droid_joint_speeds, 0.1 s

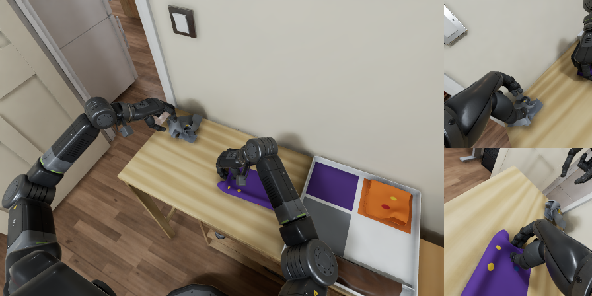R joints 77 3 -61 59 83 -77 -45, 549 89 856, 0 -3 -100, -4 100 -3, 14, tips 15 31 124, 24 59 126, 6 60 126, -10 40 66, -22 40 59. L joints 57 64 -30 100 78 -58 4, 572 333 993, 29 -20 -94, -88 34 -34, 33, tips 15 -23 124, 24 -71 125, 6 -71 125, -10 -40 66, -21 -39 59. Torso joints 223. Base. Camera 182 -123 1613, 50 31 -81, 47 -88 -5

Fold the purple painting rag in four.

[0.00, 0.00, 0.00, 0.00, 0.00, 0.00, 0.00, 0.95, 0.001, 0.008, -0.009, 0.000, -0.018, -0.010, 0.000, -0.012, -0.008, 0.000, 0.000, 0.000, 0.000, 0.000, 0.000, 0.00, 0.00, 0.00, 0.00, 0.00, 0.00, 0.00, 0.66, 0.000, 0.000, 0.000, 0.000, 0.000, 0.000, 0.000, 0.000, 0.000, 0.000, 0.000, 0.000, 0.000, 0.000, 0.000, 0.000, 0.000, 0.000, 0.00]
